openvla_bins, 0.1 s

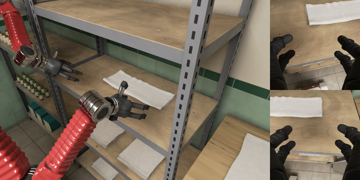R -4 64 769, 48 7 87, 81 33 -48, 90, tips 18 -53 147, 18 53 147, -18 53 147, -18 -53 147. L -313 -92 985, 64 21 74, 59 47 -65, 89, tips 18 53 147, 18 -52 147, -18 -52 147, -18 52 147. Camera 1580, 0 -82 -58

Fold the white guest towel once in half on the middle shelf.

120 131 119 127 124 128 182 128 128 128 128 128 128 128 128 128 128 128 128 118 130 120 128 136 136 180 128 128 128 128 128 128 128 128 128 128 128 128
